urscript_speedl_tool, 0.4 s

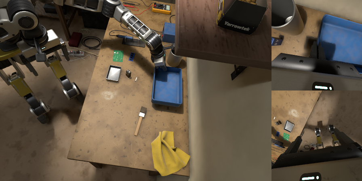R -263 521 384, 0 100 0, -79 0 -61, 110. L 230 763 577, 47 88 -5, -12 0 -99, 3. Camera 820, 8 87 49, 100 -9 0

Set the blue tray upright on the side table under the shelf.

speedl(in_tool([0.000, 0.000, 0.000, 0.00, 0.00, 0.00]), a=5) # right
rq_move(0) # right
speedl(in_tool([-0.027, 0.057, -0.071, -0.03, 0.00, 0.01]), a=5) # left
rq_move(255) # left
